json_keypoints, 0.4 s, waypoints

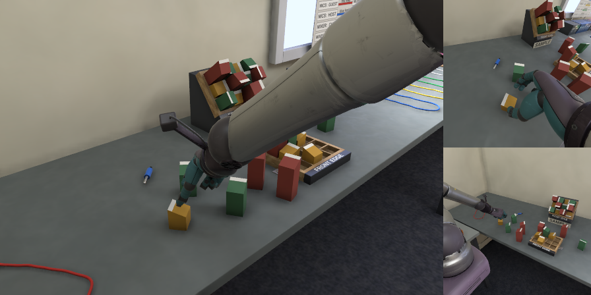R 592 260 85, 36 30 -88, 62 -78 -1, 48, tips 16 17 124, 23 80 125, 6 81 125, -10 40 65, -21 40 58. Base. Camera 96 614 502, 65 -60 -46, -67 -74 0
{"arm": {"points": [549.2, 224.2, 191.1, 571.1, 286.7, 85.4, 613.7, 233.2, 84.7], "thumb": [15.6, 17.3, 124.2], "index": [23.2, 80.1, 125.2], "middle": [6.4, 81.3, 124.7], "ring": [-10.0, 40.4, 64.6], "little": [-21.4, 39.7, 58.4]}, "base": [0.0, 0.0, 0.000]}

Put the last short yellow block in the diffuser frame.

{"arm": {"points": [597.7, 263.5, 203.8, 574.2, 295.5, 83.8, 623.2, 233.4, 83.7], "thumb": [15.4, 9.5, 124.4], "index": [23.7, 83.8, 125.2], "middle": [6.4, 83.7, 125.8], "ring": [-9.9, 39.9, 65.9], "little": [-21.0, 39.1, 58.9]}, "base": [0.0, -0.1, 0.000]}
